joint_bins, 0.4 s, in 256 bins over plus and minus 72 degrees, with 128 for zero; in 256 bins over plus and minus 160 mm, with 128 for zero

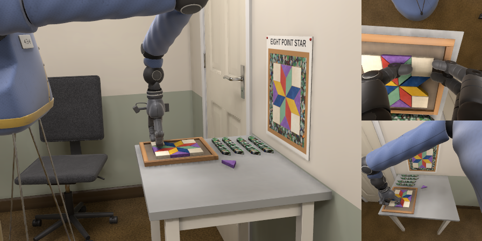R joints 95 2 -112 112 -68 -4 103, 536 158 25, 1 0 -100, -9 100 0, 41, tips 0 -32 159, 15 31 160, -15 31 160. Torso joints 704. Base. Camera 536 -1298 446, 6 97 -22, 100 -7 -4

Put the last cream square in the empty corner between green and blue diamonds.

128 128 128 128 128 128 128 76 128 121 130 128 133 129 128 133 129 128 128 128 128
